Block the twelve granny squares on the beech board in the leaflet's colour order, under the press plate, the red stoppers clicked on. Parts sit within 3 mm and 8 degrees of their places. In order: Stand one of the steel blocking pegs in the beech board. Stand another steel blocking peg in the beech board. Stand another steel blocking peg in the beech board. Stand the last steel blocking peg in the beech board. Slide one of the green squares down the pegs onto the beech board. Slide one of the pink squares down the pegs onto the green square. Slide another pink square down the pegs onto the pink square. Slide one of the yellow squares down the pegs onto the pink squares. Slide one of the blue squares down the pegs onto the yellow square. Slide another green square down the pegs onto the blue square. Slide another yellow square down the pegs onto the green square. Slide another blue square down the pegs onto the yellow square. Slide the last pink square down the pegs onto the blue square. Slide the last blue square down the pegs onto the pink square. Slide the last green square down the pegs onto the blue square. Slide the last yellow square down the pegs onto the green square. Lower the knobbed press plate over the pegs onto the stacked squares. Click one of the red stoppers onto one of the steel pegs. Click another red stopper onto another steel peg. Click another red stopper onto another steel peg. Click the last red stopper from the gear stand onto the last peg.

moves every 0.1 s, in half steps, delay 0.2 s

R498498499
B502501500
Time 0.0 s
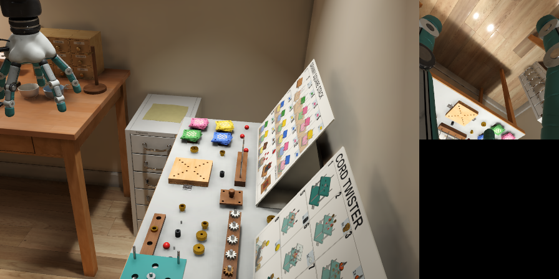C530 R405599466500600500534500594158t500410647i585472647m553573647r447573647l415472647e306528442

B508505500
B515511500
B523516500
B530521500
B536525500
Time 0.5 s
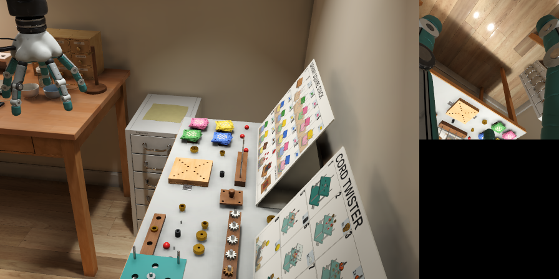C530 R410599467500600500534500594158t500410647i585472647m553573647r447573647l415472647e310528443

B542529500
B547532501
B551535501
B554537500
B556538500
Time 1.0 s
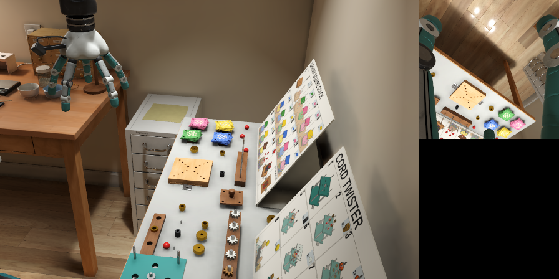C530 R439599475500600500534500594158t500410647i585472647m553573647r447573647l415472647e341528452

B557539500
B557539500
B556539500
R497498498 B554537501
B551535501
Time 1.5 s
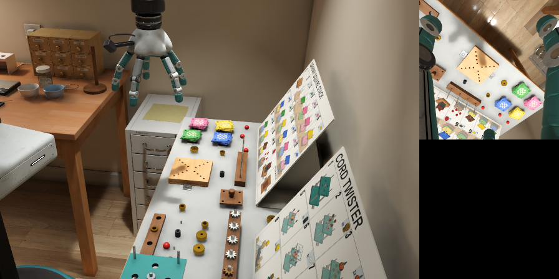C530 R476599485500600500534500594158t500410647i585472647m553573647r447573647l415472647e377528461

B546532500
B541528500
B536524500
B529520500
B522515500
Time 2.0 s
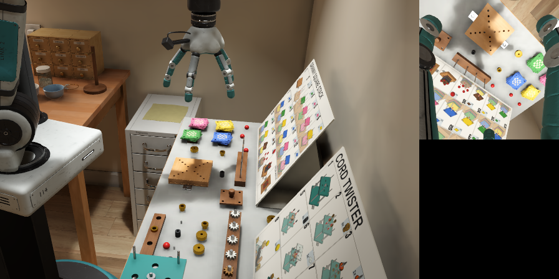C530 R504599492500600500534500594158t500410647i585472647m553573647r447573647l415472647e405528468

B515510500
B507505500
hold
hold
hold
